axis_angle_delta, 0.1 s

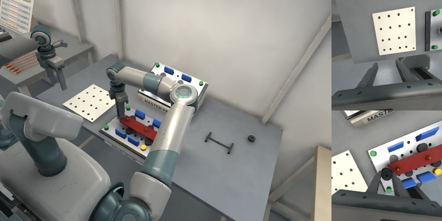R 498 180 86, 0 0 -100, -49 -87 -1, 38. L 399 493 185, 0 0 -100, 0 -100 0, 66. Base. Camera -45 -347 867, 64 31 -71, 52 -85 9

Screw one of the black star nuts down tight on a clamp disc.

right position: 0.0 -0.1 0.0; rotation: 0.00 0.02 -1.00 35.0; gripper: 0.0
left position: 0.0 0.0 0.0
base: 0.0 0.0 0.0
